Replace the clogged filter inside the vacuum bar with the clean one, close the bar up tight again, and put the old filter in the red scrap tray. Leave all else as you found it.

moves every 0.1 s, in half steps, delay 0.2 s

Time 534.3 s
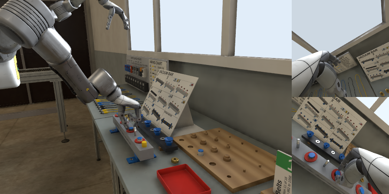C515 R478588468499600500594501534007t516535633i517568635m507547580r489543571e425486391 L459479588501600502415502447104t509510633i525388635m506387635r489387631e365449619

Rm500500497r500500497
R496500501m500500497r500500497
R496502501m500500497
R496504501m500500497r500501498
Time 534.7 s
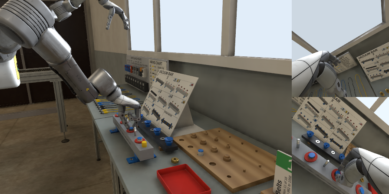C515 R478588468499600500594501534002t517538633i517565634m507547576r489543567e425486391 L459479588501600502415502447104t509510633i525388635m506387635r489387631e365449619

R496504501m500500497r500501498
Rt499501500
Rt499501500i500498500r500501499
Rt499501500
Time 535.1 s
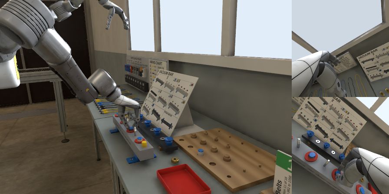C515 R478588468500600500594500534002t517538633i517565634m507547572r489545564e425486391 L459479588501600502415502447104t509510633i525388635m506387635r489387631e365449619

Rt499501500
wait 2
R496502501
R496500501
Rt499500500i500499500
R497500499t499499500m500500501
R497498499i500501500r500500501
Rt499498501m500500502r500499502
Rt499499501m500500503
Rt500502500i500498500m500500502
Rt500503499m500501500
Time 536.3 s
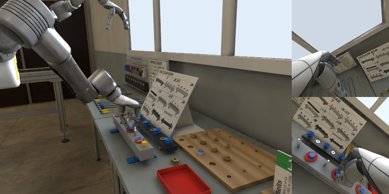C515 R478588468499600500594501534004t516536634i517566635m507547573r489545565e425486391 L459479588501600502415502447104t509510633i525388635m506387635r489387631e365449619

Rt500503499r500501499
Rt500502500
Rt499500500i500499500m500500501r500500501
hold
Rm499499502r500499502
Rm499499502r500500502
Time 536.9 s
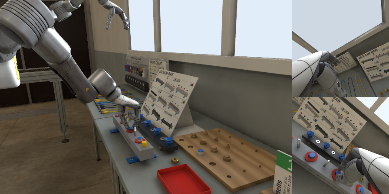C515 R478588468499600500594501534003t516537634i517565635m507547575r489544566e425486391 L459479588501600502415502447104t509510633i525388635m506387635r489387631e365449619

Ri500500499
Ri500500499m500501500r500500501
Ri500500501m501501499r500500499
Rt500499500i500501501
hold
Rt500498500i500501499
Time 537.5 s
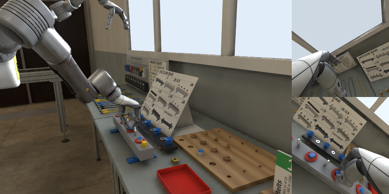C515 R478588468499600500594501534004t516537634i517566636m507548575r489544567e425486391 L459479588501600502415502447104t509510633i525388635m506387635r489387631e365449619

Rt500497500i500503500
Rt499496500i499505500
hold
R497498502t499497500m499500502r500499502
Rr500499503
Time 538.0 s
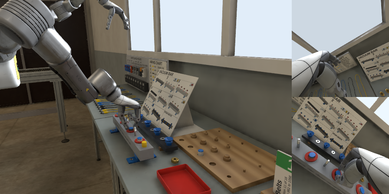C515 R478588468499600500594501534010t516533634i517570635m508548575r489544567e425486391 L459479588501600502415502447104t509510633i525388635m506387635r489387631e365449619

Rt500498500m499500502r500499503
Rm500500502r500500502
Rm500500502r500500502
Rm500500502
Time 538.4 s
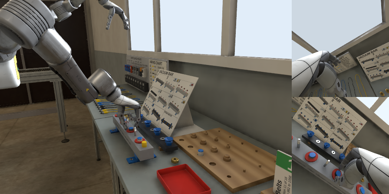C515 R478588468499600500594501534013t515530634i516572635m507547578r489543571e425486391 L459479588501600502415502447104t509510633i525388635m506387635r489387631e365449619

Rm500500502
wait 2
R497498499
R497500499
hold
R496502501
R496502501
R497502499
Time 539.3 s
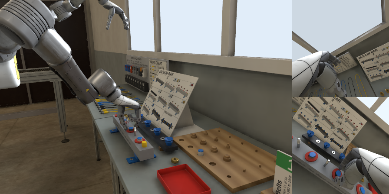C515 R478588468499600500594501534013t515530634i516572635m507547580r489543571e425486391 L459479588501600502415502447104t509510633i525388635m506387635r489387631e365449619

hold
hold
hold
hold
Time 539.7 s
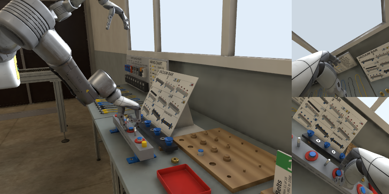C515 R478589468499600500594501534013t515530634i516572635m507547580r489543571e425487391 L459479588501600502415502447104t509510633i525388635m506387635r489387631e365449619

hold
hold
R498500501
hold
hold
hold
R497500499
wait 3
Rt500501500i500498500
Rt500503500i500496500
hold
Rt500503501i500495500
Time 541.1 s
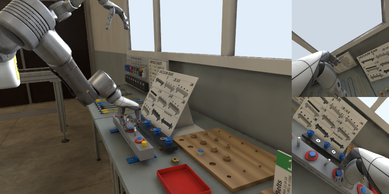C515 R478589468499600500594501534012t515531634i516571635m507547580r489543571e425487391 L459479588501600502415502447104t509510633i525388635m506387635r489387631e365449619

Rt501503501i501494500
Rt501503500i501494500
Rt500501499i500497499
R496502501t501506498i501493498r500500499
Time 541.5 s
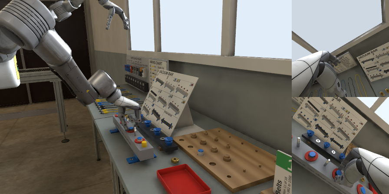C515 R478589468500600500594500534009t516533635i516568636m507547580r489543571e425487391 L459479588501600502415502447104t509510633i525388635m506387635r489387631e365449619

Rt501510497i502489496m500500497r500500497
Rt501513497i502486496
Rt501513497m500500496r500500497
Rt501513497m500500497r500500497
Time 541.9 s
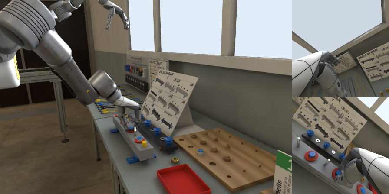C515 R478589468500600500594500534009t516533634i517568636m507548578r489543569e425487391 L459479588501600502415502447104t509510633i525388635m506387635r489387631e365449619

Rt501513497m500500497r500500497
R497498499t501513497m500500497r500500497
R496500501t501513497m500500497r500501497
Rt501513496m500500497r500501497
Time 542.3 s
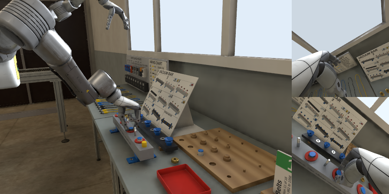C515 R478589468499600500594501534009t516533635i516568636m507548574r489543565e425487391 L459479588501600502415502447104t509510633i525388635m506387635r489387631e365449619

hold
Rt501513496m500500497r500501498
hold
Rt501513496m500500497r500501498
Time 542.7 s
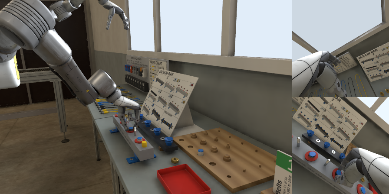C515 R478589468499600500594501534009t516533635i516568636m507548571r489545562e425487391 L459479588501600502415502447104t509510633i525388635m506387635r489387631e365449619

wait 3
Rt501512497i502487496m500501500r500501500
Rt500506498i501493498m500500504r500499504
Rt500500499i500500499m499499510r500498509
Rt500497500i500503500m499499507r500499508
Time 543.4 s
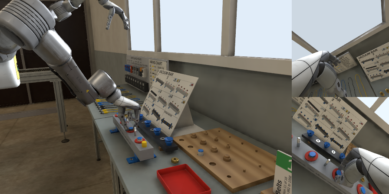C515 R478589468500600500594500534009t516533635i516568636m507548568r489546560e425487391 L459479588501600502415502447104t509510633i525388635m506387635r489387631e365449619

Rt500497500i500503500r500499506
R496498501t499496500i500503500m500500502r500500503
Ri500503500r500499502
Rt500499500m500500502
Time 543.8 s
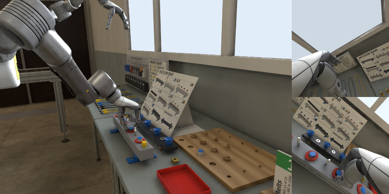C515 R478589468499600500594501534011t515531634i517570636m507547576r489544570e425487391 L459479588501600502415502447104t509510633i525388635m506387635r489387631e365449619

Ri499502500m500500502
Rt500501500m500500502
Rm500500502
hold
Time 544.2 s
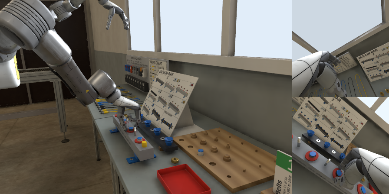C515 R478589468499600500594501534014t515529634i516572635m507547579r489543571e425487391 L459479588501600502415502447104t509510633i525388635m506387635r489387631e365449619

Ri500499500
hold
hold
Ri500499500
hold
R497496499i500498500
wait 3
Rt500502500i500496500
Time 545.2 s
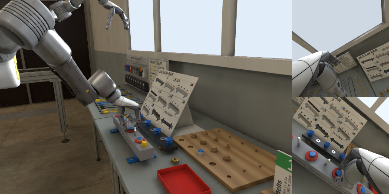C515 R478589468499600500594501534013t515530634i516571636m507547580r489543571e425487391 L459479588501600502415502447104t509510633i525388635m506387635r489387631e365449619

Rt501504500i501494500
hold
Rt501504500i500499499
R496498501t500499500i500497499
Rt500503499i501493498m500500499r500500499
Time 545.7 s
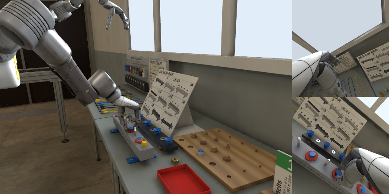C515 R478589468499600500594501534008t516533634i517568636m507547580r489543571e425487391 L459479588501600502415502447104t509510633i525388635m506387635r489387631e365449619

Rt500506498i501489497m500500496r500500497
Rt500506499i501490498
Rt500506499m500500496r500500497
Rt500505499m500500497r500500497
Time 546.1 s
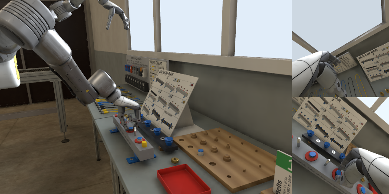C515 R478589468499600500594501534007t516534634i516568636m507547578r489543569e425487391 L459479588501600502415502447104t509510633i525388635m506387635r489387631e365449619

Rm500500497r500500497
Rm500500497r500500497
hold
Rt500505499m500500497r500501498
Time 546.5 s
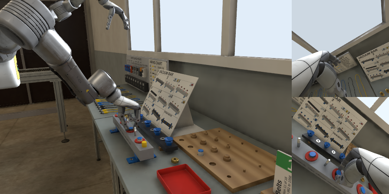C515 R478589468499600500594501534007t516534634i516568636m507547574r489543565e425487391 L459479588501600502415502447104t509510633i525388635m506387635r489387631e365449619

hold
Rt500504498
Rt500501499i501496498m500500502r500500503
Rt499497500i500501499m500500505r500499506
Rt499496501i500503499r500499506
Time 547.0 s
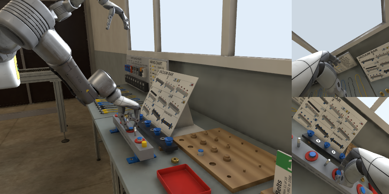C515 R478589468499600500594501534007t516534633i516568636m507547571r489544564e425487391 L459479588501600502415502447104t509510633i525388635m506387635r489387631e365449619

Rt499495501i499503500r500500505
Rt500497500i500503500m500500502
Rt500499500i500501500m500500502
Rm500500502
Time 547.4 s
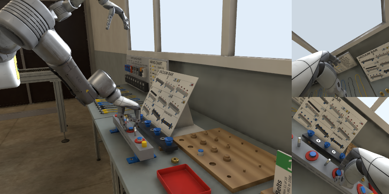C515 R478589468499600500594501534014t515530634i516571635m507547576r489544571e425487391 L459479588501600502415502447104t509510633i525388635m506387635r489387631e365449619

Rm499500502
Rm499500502
Rm500500502
hold
R496496501502500496500m500500501
R496496501503500493500
R497496499502500492500
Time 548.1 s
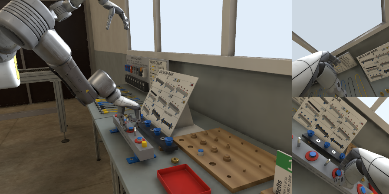C515 R478589468500600501594500534013t515530634i517572635m507547580r489544571e425487390 L459479588501600502415502447104t509510633i525388635m506387635r489387631e365449619

R497496499503500493500
hold
hold
R498498501
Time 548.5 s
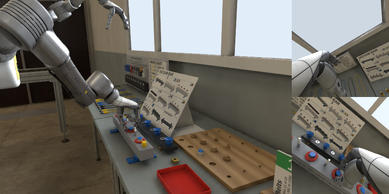C515 R478588468504600502594495534013t515530634i517572635m507547580r489544571e424487390 L459479588501600502415502447104t509510633i525388635m506387635r489387631e365449619

hold
Rt501503500i500497500
Rt501505500i500495500
hold
Rt501504500i500495500
Rt500500499i500499500
